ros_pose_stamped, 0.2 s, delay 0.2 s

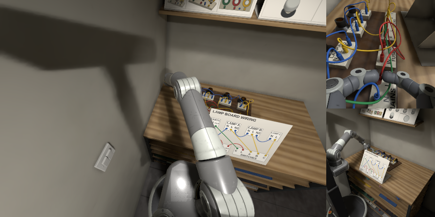R 682 90 83, -2 -82 -57, -100 3 0, 4, tips 0 -15 158, 30 124 157, 0 13 160, -30 125 157. Base. Head 16 55. Camera 9 176 875, 55 16 -82, 27 -96 0
pose: {position: {x: 0.6823, y: 0.0898, z: 0.0827}, orientation: {x: 0.619, y: -0.635, z: 0.322, w: 0.332}}
gripper: {position: 0.0044}
thumb: {thumb_x: 0.0000, thumb_y: -0.0149, thumb_z: 0.1582}
index: {index_x: 0.0303, index_y: 0.1245, index_z: 0.1570}
middle: {middle_x: 0.0000, middle_y: 0.0128, middle_z: 0.1597}
ring: {ring_x: -0.0303, ring_y: 0.1252, ring_z: 0.1566}
base: {forward: 0.0000, left: 0.0000, turn_left: 0.000}
head: {pan: 0.276, tilt: 0.961}

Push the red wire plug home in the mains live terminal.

pose: {position: {x: 0.6826, y: 0.0900, z: 0.0825}, orientation: {x: 0.619, y: -0.635, z: 0.322, w: 0.332}}
gripper: {position: 0.0000}
thumb: {thumb_x: 0.0000, thumb_y: -0.0150, thumb_z: 0.1581}
index: {index_x: 0.0303, index_y: 0.1244, index_z: 0.1572}
middle: {middle_x: 0.0000, middle_y: 0.0087, middle_z: 0.1604}
ring: {ring_x: -0.0303, ring_y: 0.1244, ring_z: 0.1563}
head: {pan: 0.274, tilt: 0.961}
